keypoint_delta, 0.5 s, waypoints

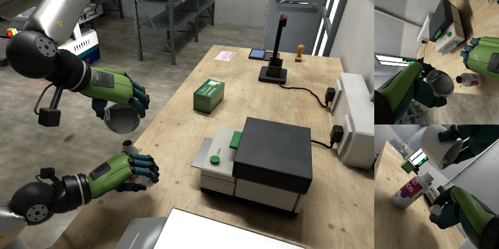R -99 449 401, 64 72 26, 52 -66 55, 22, tips 16 28 124, 21 65 125, 4 65 125, -12 60 121, -27 62 109. L -154 328 490, -8 88 47, -99 0 -17, 70, tips 15 -8 125, 21 -92 126, 4 -92 126, -12 -91 122, -27 -93 108. Camera 502, -1 59 81, 100 1 0

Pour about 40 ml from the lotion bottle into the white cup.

R500500499507489509491509493t503528490i499479492m501492497r500500500l500500500 L500498503514503497486504492t503460492i499527498m500509499r500504500l500499500
